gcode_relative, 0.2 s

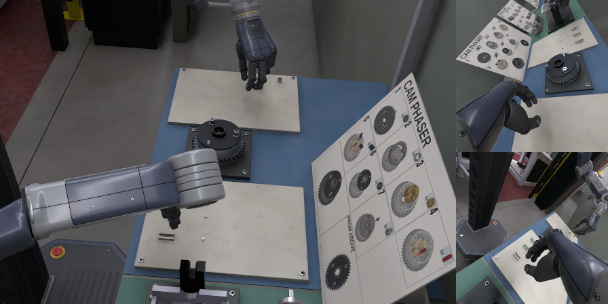R 388 -237 114, 1 0 -100, -34 94 0, 10, tips 15 35 125, 23 59 125, 6 60 125, -10 40 66, -21 39 60. L 506 204 95, 0 0 -100, -48 88 0, 25, tips 15 -27 124, 24 -67 125, 6 -67 125, -10 -40 66, -21 -39 59. Base. Camera 487 -793 802, -1 73 -69, 100 6 4

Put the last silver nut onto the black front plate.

T1 G91 G1 X0.0 Y0.0 Z0.0 A0.0 B0.0 C0.0 S10.5
T2 G91 G1 X18.6 Y29.3 Z-1.7 A0.2 B-0.1 C15.2 S25.5
